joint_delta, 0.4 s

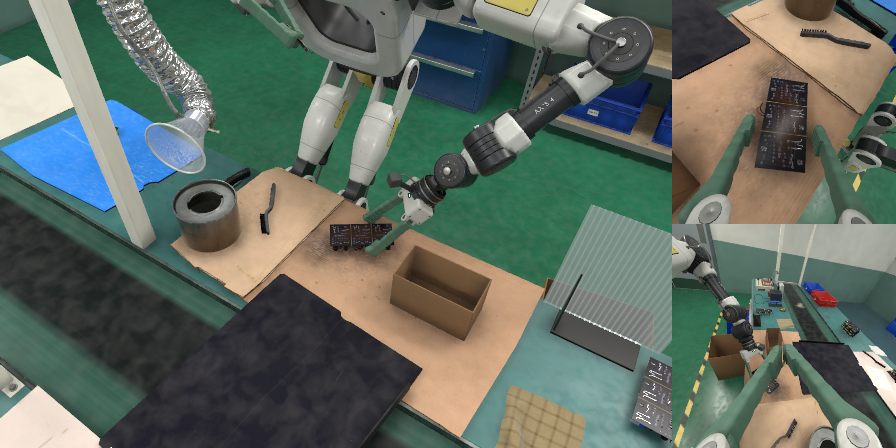R joints 129 20 -75 134 -46 -26 -75, 414 148 1203, 25 88 -40, 94 -12 32, 0. L joints 81 85 -97 123 -14 -3 -128, 412 343 779, 37 -55 -75, -84 -55 -1, 89. Torso joints 404. Camera 1142 718 1658, -58 -38 -72, -55 84 0

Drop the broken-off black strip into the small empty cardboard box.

R501500500501500500501500 L507510508513487499508501
